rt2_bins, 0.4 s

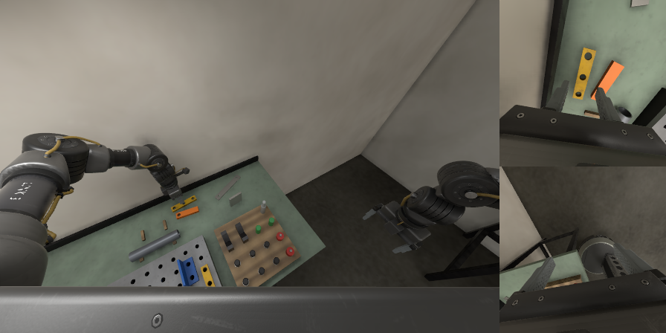R 309 -450 227, 0 0 -100, -91 -42 0, 110. L 524 347 78, 0 0 -100, -83 -56 0, 50. Base. Head 0 51. Camera 126 0 812, 63 0 -78, 0 -100 0

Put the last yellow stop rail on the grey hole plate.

0 128 128 128 128 128 128 0 129 129 121 128 128 128 139 128 128 128 128 128
